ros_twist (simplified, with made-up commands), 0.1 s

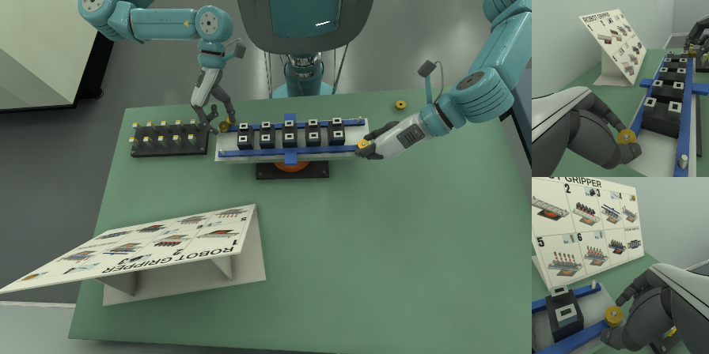R 481 -222 115, 39 30 -87, 61 -79 0, 23, tips 14 20 125, 16 74 126, 7 43 72. L 558 123 113, -34 -37 -87, -73 69 0, 13, tips 21 -28 124, 15 -66 125, 7 -45 63. Base. Camera 850 -27 678, -36 -13 -92, -2 99 -13

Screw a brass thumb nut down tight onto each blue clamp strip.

right_twist: {linear: {x: 0.000, y: 0.000, z: 0.000}, angular: {x: 0.00, y: 0.00, z: 0.00}}
right_gripper: {position: 0.023}
right_thumb: {thumb_x: 0.000, thumb_y: 0.000, thumb_z: 0.000}
right_index: {index_x: 0.000, index_y: 0.000, index_z: 0.000}
right_middle: {middle_x: 0.000, middle_y: 0.003, middle_z: 0.012}
left_twist: {linear: {x: 0.000, y: 0.000, z: 0.000}, angular: {x: 0.00, y: 0.00, z: 0.00}}
left_gripper: {position: 0.018}
left_thumb: {thumb_x: -0.009, thumb_y: 0.034, thumb_z: -0.001}
left_index: {index_x: 0.000, index_y: -0.024, index_z: 0.000}
left_middle: {middle_x: 0.000, middle_y: 0.000, middle_z: 0.011}
cmd_vel: {linear: {x: 0.000, y: 0.000}, angular: {z: 0.00}}
